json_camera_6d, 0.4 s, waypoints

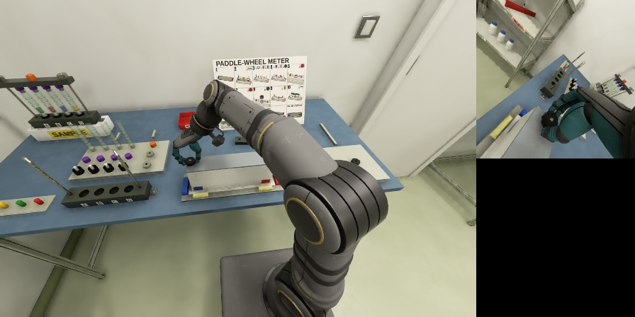R -144 5 530, 1 69 73, -100 6 -5, 25, tips 12 20 105, 20 58 106, 5 57 106. Base. Head -7 47. Camera 530, 0 -68 -73
{"arm": {"position": [-0.144, 0.005, 0.530], "rotation": [0.073, 0.724, -0.685, -0.997, 0.058, -0.045], "gripper": 0.025, "thumb": [0.012, 0.020, 0.105], "index": [0.020, 0.058, 0.106], "middle": [0.005, 0.057, 0.106]}, "base": [0.000, 0.000, 0.000], "head": [-0.119, 0.822]}

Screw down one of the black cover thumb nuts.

{"arm": {"position": [-0.144, 0.004, 0.530], "rotation": [-0.777, 0.461, -0.429, -0.629, -0.566, 0.533], "gripper": 0.007, "thumb": [0.015, 0.039, 0.099], "index": [0.019, 0.047, 0.103], "middle": [0.005, 0.048, 0.102]}, "base": [0.000, 0.000, 0.000], "head": [-0.109, 0.823]}
